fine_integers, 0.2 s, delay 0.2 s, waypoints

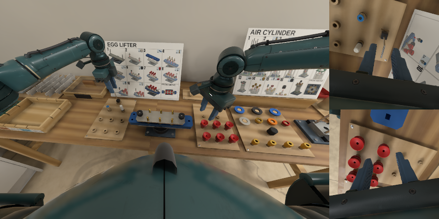R 390 -173 113, 1 0 -100, 90 43 1, 43. L 556 261 107, 0 0 -100, 100 -7 0, 29. Base. Head 0 49. Camera 107 -1 455, 66 0 -75, 0 -100 0
38976,-17305,11265,16778,26516,59,4333,55630,26055,10731,23007,21351,59,2850,0,0,0,-21,8502

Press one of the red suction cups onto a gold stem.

39066,-18246,6586,16767,26503,-35,4333,55666,26083,10660,23011,21357,52,2850,-8,17,3,-16,8501
